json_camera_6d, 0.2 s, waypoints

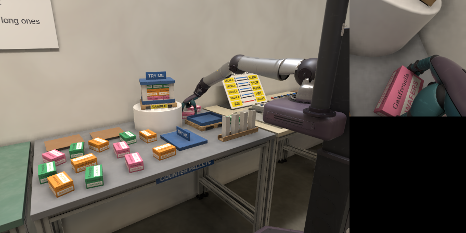R 98 -25 1514, 3 96 29, -97 -5 26, 85, tips 15 -2 125, 24 100 126, 6 96 125, -10 40 60, -21 41 54. Base. Camera 1275, -3 -96 -29
{"arm": {"position": [0.098, -0.025, 1.514], "rotation": [-0.259, 0.290, -0.921, -0.965, -0.049, 0.256], "gripper": 0.085, "thumb": [0.015, -0.002, 0.125], "index": [0.024, 0.100, 0.126], "middle": [0.006, 0.096, 0.125], "ring": [-0.010, 0.040, 0.060], "little": [-0.021, 0.041, 0.054]}, "base": [0.000, 0.000, 0.000]}

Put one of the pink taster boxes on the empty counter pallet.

{"arm": {"position": [0.097, -0.028, 1.512], "rotation": [-0.259, 0.290, -0.921, -0.966, -0.048, 0.256], "gripper": 0.070, "thumb": [0.015, 0.008, 0.126], "index": [0.024, 0.098, 0.127], "middle": [0.006, 0.088, 0.125], "ring": [-0.010, 0.041, 0.057], "little": [-0.021, 0.041, 0.052]}, "base": [0.000, 0.000, 0.000]}
